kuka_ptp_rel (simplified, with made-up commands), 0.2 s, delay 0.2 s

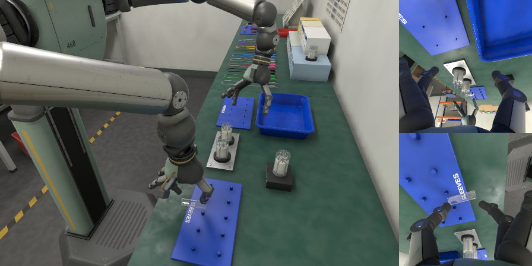R joints 100 47 -120 104 -59 5 -23, 515 -239 54, 2 15 -99, -98 20 1, 55, tips 0 -38 145, 23 103 129, 0 34 147, -23 102 129. L joints 95 25 -111 61 -70 34 -74, 630 164 106, -15 -34 -93, 92 -39 0, 105, tips 0 62 145, 23 -102 129, 0 -61 147, -23 -102 129. Torso joints 731. Base. Camera 664 -664 568, -21 79 -58, 97 24 -3

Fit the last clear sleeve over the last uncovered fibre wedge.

R: PTP_REL {A1 0.06, A2 1.98, A3 -0.05, A4 1.43, A5 1.61, A6 -0.70, A7 6.90}
R: GRIP(31.6)
R: SET_thumb({thumb_x 0.0, thumb_y 0.4, thumb_z 0.1})
R: SET_middle({middle_x 0.0, middle_y -0.1, middle_z 0.0})
L: PTP_REL {A1 -0.01, A2 0.03, A3 0.02, A4 0.06, A5 0.01, A6 -0.04, A7 0.03}
L: GRIP(106.0)
